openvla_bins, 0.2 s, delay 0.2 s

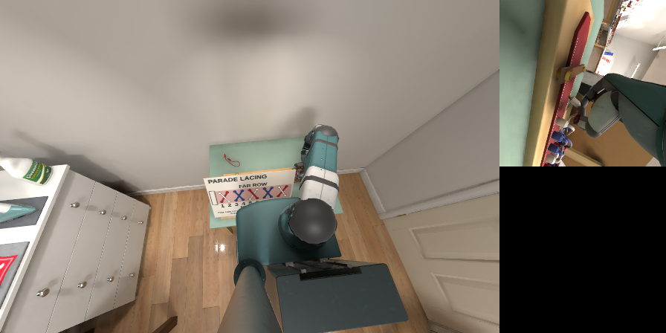R 260 56 996, -78 58 23, 47 79 -40, 0, tips 18 38 107, 19 52 108, 6 45 63. Base. Head -6 63. Camera 965, 0 -45 -89

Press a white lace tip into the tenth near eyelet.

131 127 129 128 129 130 1 128 128 128 129 127 127 128 128 128 128 128 128 128 128
